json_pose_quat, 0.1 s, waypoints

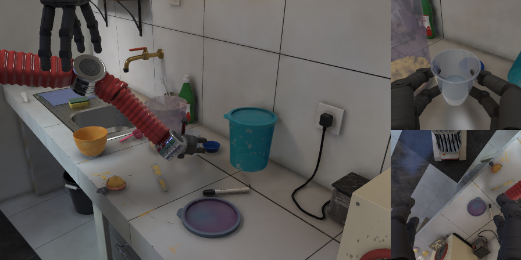R 465 81 504, 0 0 -100, 0 100 0, 126, tips 18 -74 147, 18 74 147, -18 74 147, -18 -74 147. L 633 595 66, 19 89 -41, 98 -21 0, 47, tips 18 31 147, 18 -33 147, -18 -31 146, -18 29 146. Camera 771 -553 654, -10 90 -42, 99 12 1
{"right": {"position": [0.465, 0.081, 0.504], "rotation": [0.001, 0.000, -1.000, 0.000], "gripper": 0.126, "thumb": [0.018, -0.074, 0.147], "index": [0.018, 0.074, 0.147], "middle": [-0.018, 0.074, 0.147], "ring": [-0.018, -0.074, 0.147]}, "left": {"position": [0.633, 0.595, 0.066], "rotation": [0.343, -0.651, -0.528, -0.424], "gripper": 0.047, "thumb": [0.018, 0.031, 0.147], "index": [0.018, -0.033, 0.147], "middle": [-0.018, -0.031, 0.146], "ring": [-0.018, 0.029, 0.146]}}

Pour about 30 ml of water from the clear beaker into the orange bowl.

{"right": {"position": [0.464, 0.081, 0.504], "rotation": [0.000, 0.000, -1.000, 0.000]}, "left": {"position": [0.630, 0.588, 0.080], "rotation": [0.339, -0.654, -0.528, -0.423], "gripper": 0.033, "thumb": [0.018, 0.016, 0.143], "index": [0.018, -0.011, 0.141], "middle": [-0.018, -0.009, 0.141], "ring": [-0.018, 0.009, 0.141]}}
